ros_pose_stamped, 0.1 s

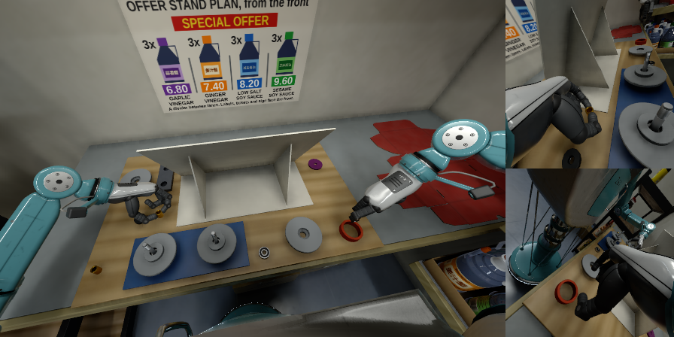R 290 -321 113, 0 0 -100, -18 98 0, 35, tips 15 13 111, 15 82 112, 6 43 74. L 407 200 54, -36 -30 -88, -64 77 0, 4, tips 18 -33 106, 18 -59 108, 6 -44 67. Base. Camera 130 -13 526, 65 -11 -75, -16 -99 0
right_pose: {position: {x: 0.2898, y: -0.3207, z: 0.1125}, orientation: {x: 0.089, y: -0.996, z: -0.002, w: 0.000}}
right_gripper: {position: 0.0345}
right_thumb: {thumb_x: 0.0148, thumb_y: 0.0129, thumb_z: 0.1110}
right_index: {index_x: 0.0153, index_y: 0.0816, index_z: 0.1119}
right_middle: {middle_x: 0.0063, middle_y: 0.0433, middle_z: 0.0742}
left_pose: {position: {x: 0.4070, y: 0.1997, z: 0.0540}, orientation: {x: 0.331, y: -0.911, z: 0.084, w: 0.230}}
left_gripper: {position: 0.0037}
left_thumb: {thumb_x: 0.0183, thumb_y: -0.0327, thumb_z: 0.1063}
left_index: {index_x: 0.0181, index_y: -0.0591, index_z: 0.1081}
left_middle: {middle_x: 0.0064, middle_y: -0.0437, middle_z: 0.0666}
base: {forward: 0.0000, left: 0.0000, turn_left: 0.000}

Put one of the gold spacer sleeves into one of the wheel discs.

right_pose: {position: {x: 0.2897, y: -0.3208, z: 0.1126}, orientation: {x: 0.089, y: -0.996, z: -0.002, w: 0.000}}
right_gripper: {position: 0.0346}
right_thumb: {thumb_x: 0.0147, thumb_y: 0.0122, thumb_z: 0.1118}
right_index: {index_x: 0.0154, index_y: 0.0816, index_z: 0.1119}
right_middle: {middle_x: 0.0063, middle_y: 0.0436, middle_z: 0.0738}
left_pose: {position: {x: 0.3918, y: 0.1773, z: 0.0746}, orientation: {x: 0.318, y: -0.916, z: 0.080, w: 0.231}}
left_gripper: {position: 0.0001}
left_thumb: {thumb_x: 0.0181, thumb_y: -0.0343, thumb_z: 0.1050}
left_index: {index_x: 0.0192, index_y: -0.0558, index_z: 0.1068}
left_middle: {middle_x: 0.0063, middle_y: -0.0437, middle_z: 0.0671}
